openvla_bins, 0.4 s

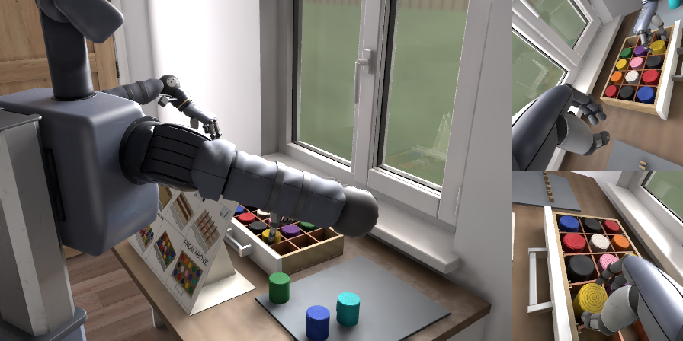R 45 174 1353, -24 88 41, 10 -39 91, 30, tips 16 16 125, 15 76 125, 6 44 63, -10 42 56, -22 41 51. L -162 -86 1562, 10 93 36, -97 1 24, 16, tips 15 -31 125, 24 -62 125, 7 -63 125, -10 -40 66, -21 -39 60. Camera 753, -2 -93 -38

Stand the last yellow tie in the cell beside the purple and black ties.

128 133 131 128 128 128 39 128 128 128 128 128 128 128 128 128 128 128 128 128 128 128 128 128 128 128 128 128 42 128 128 128 128 128 128 128 128 128 128 128 128 128 128 128
